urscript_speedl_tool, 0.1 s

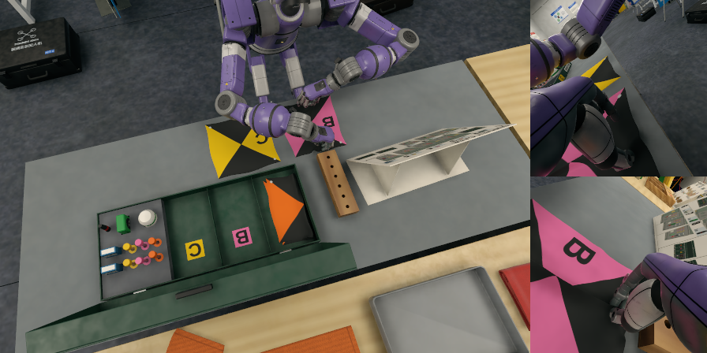R 192 1008 548, 1 100 0, 98 -1 20, 1, tips 16 42 122, 21 56 124, 4 58 124, -13 54 122. L 151 1002 733, -18 98 -5, 95 18 23, 29, tips 14 -16 124, 15 -77 125, 6 -44 75, -10 -40 66. Base. Camera 1022, -2 93 38, 100 2 0

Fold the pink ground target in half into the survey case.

speedl(in_tool([0.000, 0.000, 0.000, 0.00, 0.00, 0.00]), a=5) # right
rq_move(254) # right
set_thumb([0.000, 0.000, 0.000]) # right
set_index([0.000, 0.000, 0.000]) # right
set_middle([0.000, 0.000, 0.000]) # right
set_ring([0.000, 0.000, 0.000]) # right
speedl(in_tool([0.004, -0.007, 0.019, -0.32, 0.00, 0.01]), a=5) # left
rq_move(146) # left
set_thumb([0.000, 0.000, 0.000]) # left
set_index([0.000, 0.000, 0.000]) # left
set_middle([0.000, 0.000, 0.000]) # left
set_ring([0.000, 0.000, 0.000]) # left
set_base([0.000, 0.000, 0.00])
